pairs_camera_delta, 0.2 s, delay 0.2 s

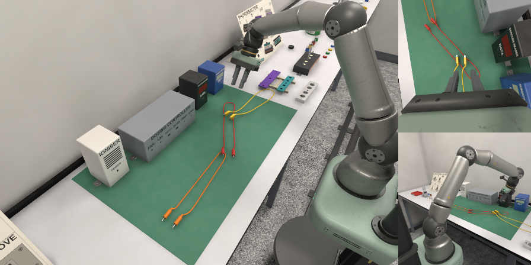R 160 -203 1085, -29 88 38, -75 -45 49, 28. Base. Camera 1525, 0 -74 -68

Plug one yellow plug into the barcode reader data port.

position x=+0 y=+27 z=+25 | base forward=+0 left=+0 turn_left=+0.0
